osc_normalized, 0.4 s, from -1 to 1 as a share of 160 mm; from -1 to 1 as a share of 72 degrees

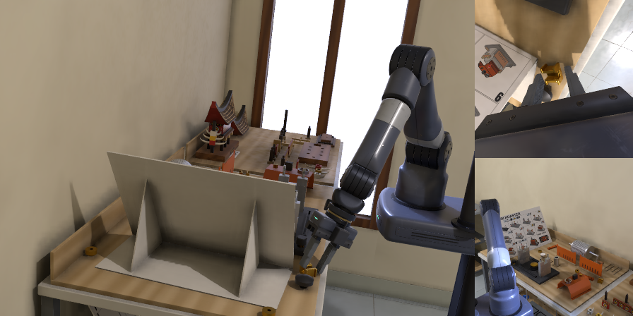R 340 480 37, 34 22 -91, -76 -51 -40, 39. Base. Camera 321 1685 634, 18 -94 -28, -97 -21 9

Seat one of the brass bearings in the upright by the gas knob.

[-0.002, 0.000, 0.000, 0.000, 0.000, 0.000, 0.69, 0.000, 0.000, 0.000]
